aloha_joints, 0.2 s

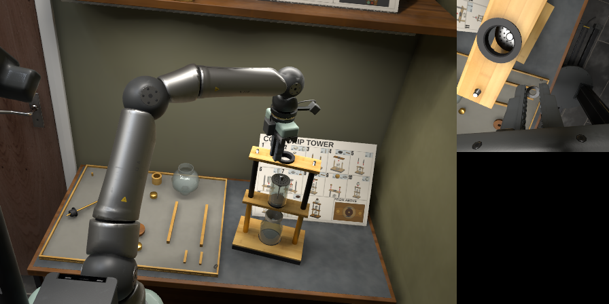R joints 0 39 -69 81 37 84 0, 449 -361 1193, 0 0 -100, -93 -38 0, 14. Torso joints 586. Base. Camera -553 -210 1910, 81 -2 -59, 4 -100 8
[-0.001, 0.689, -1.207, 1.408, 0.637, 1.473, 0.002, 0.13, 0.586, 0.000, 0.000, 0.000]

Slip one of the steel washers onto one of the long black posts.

[0.155, 0.771, -1.152, 1.239, 0.693, 1.532, -0.013, 0.00, 0.586, 0.000, 0.000, 0.000]
